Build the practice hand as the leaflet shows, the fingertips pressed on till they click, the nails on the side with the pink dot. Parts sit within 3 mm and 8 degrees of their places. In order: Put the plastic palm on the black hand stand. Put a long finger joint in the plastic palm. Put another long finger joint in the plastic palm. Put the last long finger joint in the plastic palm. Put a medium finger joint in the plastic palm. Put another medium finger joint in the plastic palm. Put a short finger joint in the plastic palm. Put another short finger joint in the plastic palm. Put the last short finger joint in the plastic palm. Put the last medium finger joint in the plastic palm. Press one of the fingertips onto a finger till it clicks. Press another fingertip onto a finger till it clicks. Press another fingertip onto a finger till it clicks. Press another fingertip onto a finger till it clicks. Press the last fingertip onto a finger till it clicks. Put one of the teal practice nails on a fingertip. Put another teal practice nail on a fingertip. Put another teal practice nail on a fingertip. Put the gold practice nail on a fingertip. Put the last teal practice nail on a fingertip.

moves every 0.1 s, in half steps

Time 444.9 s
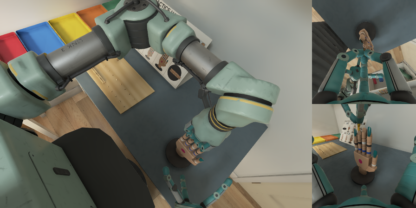C562 R541628258515500599586550487142t500391627i596555629m404555629e515633132 L540606281500600500577500564000t500509646i507496645m493497646e492551331

L496502502
L496504502
L496506502
L496506502
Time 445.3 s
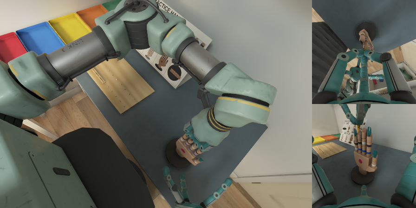C562 R541628258515500599586550487142t500391627i596555629m404555629e515633132 L540607281500600500577500564000t500509646i507496645m493497646e491552331

L496504502
hold
L496500502
hold
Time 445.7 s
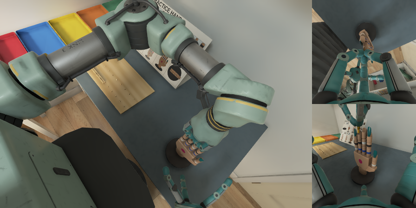C562 R541628258515500599586550487142t500391627i596555629m404555629e515633132 L540608281500600500577500564000t500509646i507496645m493497646e491553332

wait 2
L498498500
L498500500
hold
L498502500
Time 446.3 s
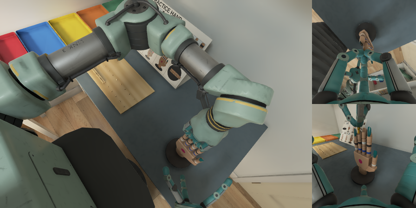C562 R541628258515500599586550487142t500391627i596555629m404555629e515633132 L540608281500600500577500564000t500509646i507496645m493497646e491553332

L500500500
hold
L498498500
L498500500
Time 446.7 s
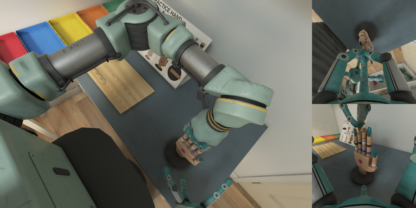C562 R541628258515500599586550487142t500391627i596555629m404555629e515633132 L540609281500600500577500564000t500509646i507496645m493497646e492553332

L496502502
hold
L496500500
L498500500
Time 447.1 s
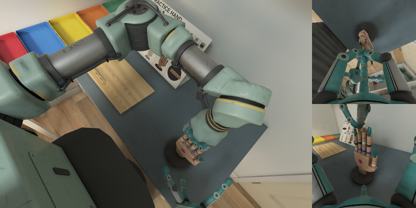C562 R541628258515500599586550487142t500391627i596555629m404555629e515633132 L540609281500600500577500564000t500509646i507497645m493497646e491554332

L498500500
L498502500
hold
L498502500
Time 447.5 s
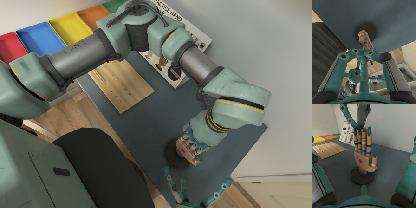C562 R541628258515500599586550487142t500391627i596555629m404555629e515633132 L540610281500600500577500564000t500509646i507497645m493497646e492554332

L496502500
hold
L496500500
L498500500
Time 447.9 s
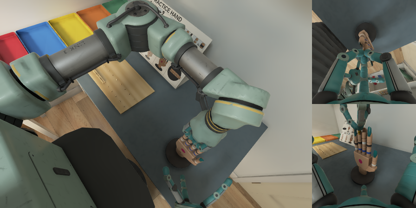C562 R541628258515500599586550487142t500391627i596555629m404555629e515633132 L540611281500600500577500564000t500509646i507497645m493497646e492555332

hold
L496500500
L496500500
L496502500
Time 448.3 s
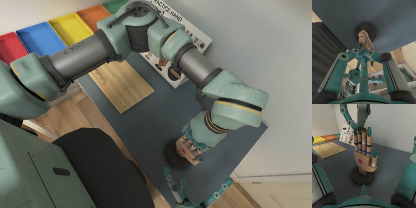C562 R541628258515500599586550487142t500391627i596555629m404555629e515633132 L540611281500600500577500564000t500509646i507497645m493497646e492555332

hold
L496502502
L498498500
Lt500490494i497505498
hold
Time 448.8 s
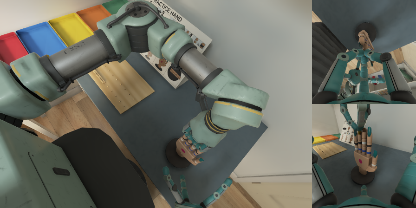C562 R541628258515500599586550487142t500391627i596555629m404555629e515633132 L540611281500600500577500564000t500508646i507496646m493497646e492555332

L496498500
hold
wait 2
Lt500495498i498503499m503504498
Lt500500501i499500500m501500500
